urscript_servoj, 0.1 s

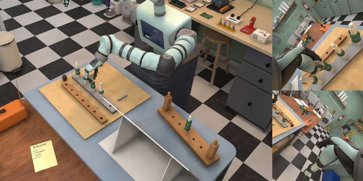R joints 54 139 -19 114 148 -74 40, 411 -376 292, 0 0 -100, 100 0 0, 81, tips 13 -10 103, 18 89 104, 3 90 105. L joints 103 48 -70 97 93 -98 101, 602 59 112, 0 0 -100, -100 3 0, 10, tips 13 -29 104, 18 -52 105, 3 -51 105. Torso joints 159. Base. Camera 1132 942 993, -50 -53 -69, -75 66 4
servoj([0.9469, 2.4268, -0.3359, 1.9819, 2.5817, -1.2881, 0.7030]) # right
rq_move(0) # right
set_thumb([0.013, -0.010, 0.103]) # right
set_index([0.018, 0.089, 0.104]) # right
set_middle([0.003, 0.090, 0.105]) # right
servoj([1.7995, 0.8380, -1.2143, 1.6952, 1.6214, -1.7150, 1.7689]) # left
rq_move(224) # left
set_thumb([0.013, -0.029, 0.104]) # left
set_index([0.018, -0.052, 0.105]) # left
set_middle([0.003, -0.051, 0.105]) # left
set_torso([0.159])
set_base([0.000, 0.000, 0.0000])

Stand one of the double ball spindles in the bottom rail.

servoj([1.8037, 0.8380, -1.2130, 1.6923, 1.6267, -1.7177, 1.7672]) # left
rq_move(255) # left
set_thumb([0.013, -0.033, 0.103]) # left
set_index([0.018, -0.049, 0.104]) # left
set_middle([0.003, -0.051, 0.104]) # left
set_base([0.000, 0.000, 0.0002])
